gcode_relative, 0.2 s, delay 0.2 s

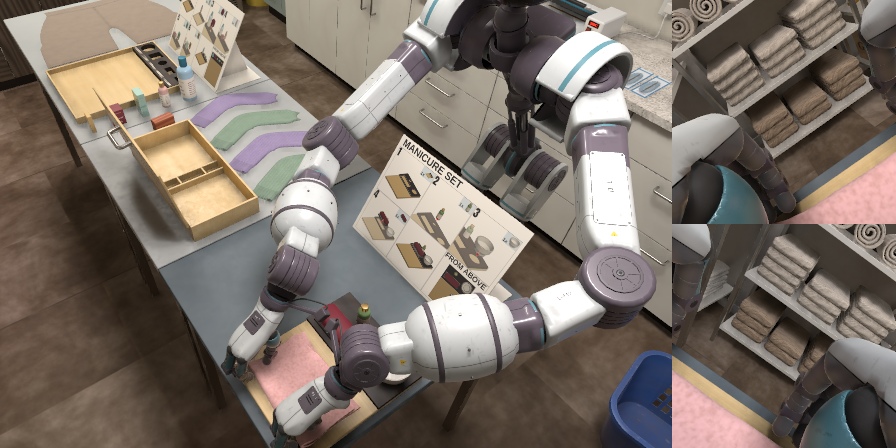R 921 176 44, 2 0 -100, 100 8 2, 31, tips 21 31 153, 30 83 155, 6 83 155. L 918 348 47, 3 0 -100, -100 3 -3, 28, tips 22 -34 153, 30 -83 155, 6 -82 155. Base. Camera 1104 684 1064, -41 -54 -73, -82 57 3

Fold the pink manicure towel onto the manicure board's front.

T1 G91 G1 X-4.5 Y-4.8 Z31.9 A0.0 B0.0 C0.0 S46.5
T1 M100 (thumb) -0.1 2.7 0.0
T2 G91 G1 X-5.2 Y4.6 Z32.0 A0.0 B0.0 C0.0 S46.1
